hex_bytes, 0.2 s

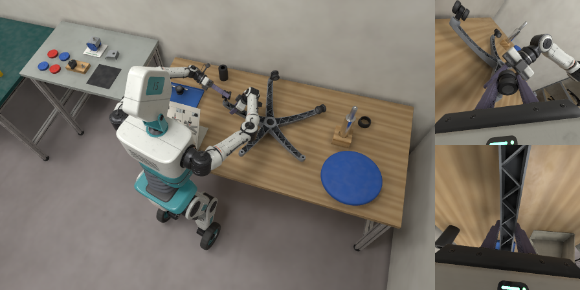R -57 1712 1228, -45 86 23, -44 0 -90, 39. L -86 1601 1253, 80 37 -47, 0 -79 -62, 49. Base. Camera 1806, -8 87 50, 100 9 0

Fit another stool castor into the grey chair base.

800800800800800800C8880F7D47F583B803893B15800800800
